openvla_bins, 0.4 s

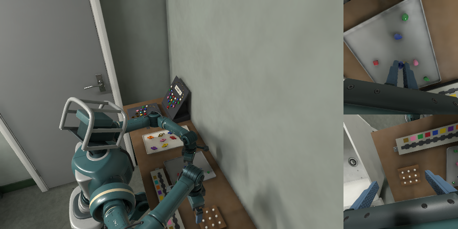R 85 371 948, 5 78 63, -31 -59 75, 110. L 106 282 1335, 6 78 62, -30 61 -73, 13. Base. Camera 1124, -5 -78 -63

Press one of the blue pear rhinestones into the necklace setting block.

128 128 128 128 128 128 255 85 88 175 128 113 117 0 128 128 128
